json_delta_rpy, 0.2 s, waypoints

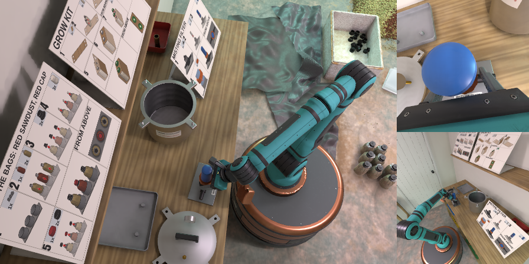R 342 388 78, 60 17 -78, 29 -96 1, 74. Base. Camera 136 876 1546, 20 -40 -89, -87 -49 2

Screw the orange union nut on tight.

{"arm": {"position": {"x": -0.2, "y": -0.7, "z": 1.1}, "rotation": {"roll": 0.7, "pitch": 0.0, "yaw": 20.5}}, "base": {"forward": -0.2, "left": 0.0, "turn_left": 0.0}}
